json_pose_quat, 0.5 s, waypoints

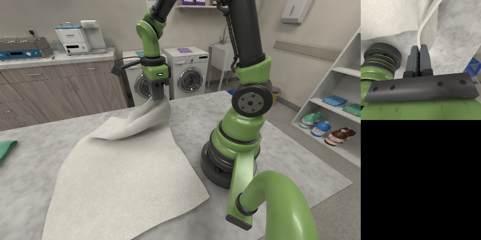R 270 -15 208, 2 0 -100, 79 -61 2, 4. Camera 36 303 417, 33 -70 -63, -91 -42 0
{"arm": {"position": [0.270, -0.015, 0.208], "rotation": [0.006, 0.897, 0.442, 0.006], "gripper": 0.004}}

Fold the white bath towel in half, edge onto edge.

{"arm": {"position": [0.175, 0.070, 0.184], "rotation": [-0.064, 0.797, 0.596, -0.076], "gripper": 0.000}}
